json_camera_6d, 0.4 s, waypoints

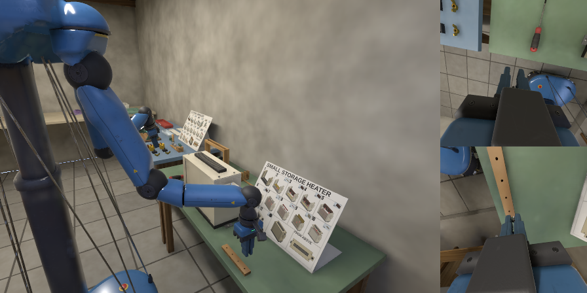R 98 377 835, -1 94 33, 86 -16 49, 8. L -405 -11 1456, 12 82 56, 50 44 -75, 17. Base. Camera 708, 0 -95 -32
{"right": {"position": [0.098, 0.377, 0.835], "rotation": [-0.517, -0.283, 0.808, 0.856, -0.165, 0.490], "gripper": 0.008}, "left": {"position": [-0.405, -0.011, 1.456], "rotation": [0.857, -0.371, 0.357, 0.501, 0.437, -0.747], "gripper": 0.017}, "base": [0.000, 0.000, 0.000]}

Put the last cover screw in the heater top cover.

{"right": {"position": [0.136, 0.264, 0.910], "rotation": [-0.517, -0.280, 0.809, 0.856, -0.175, 0.486], "gripper": 0.000}, "left": {"position": [-0.405, -0.010, 1.456], "rotation": [0.857, -0.371, 0.357, 0.501, 0.436, -0.748], "gripper": 0.017}, "base": [0.000, 0.000, 0.000]}
